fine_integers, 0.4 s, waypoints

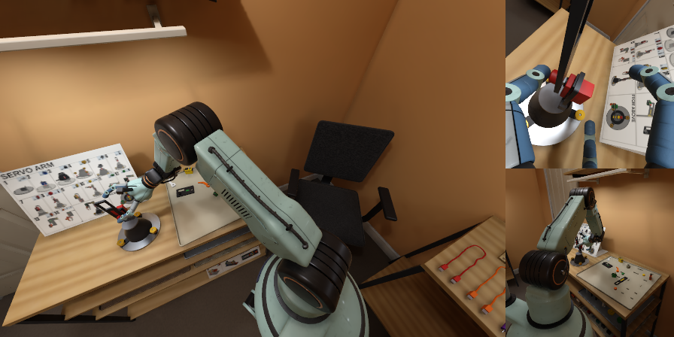R 628 246 963, 34 79 -51, 92 -39 0, 112, tips 0 -64 147, 55 32 147, -55 32 146. Base. Head -48 48. Camera 23 152 1553, 45 -50 -74, -74 -67 0
62807,24620,96283,-19513,-12845,-11143,11154,0,-6383,14690,5518,3178,14671,-5519,3202,14644,0,0,0,-8391,8391

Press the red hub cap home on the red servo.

62964,24711,96122,-19522,-12835,-11152,11195,0,-6394,14688,5529,3176,14698,-5526,3198,14672,15,18,0,-8389,8391
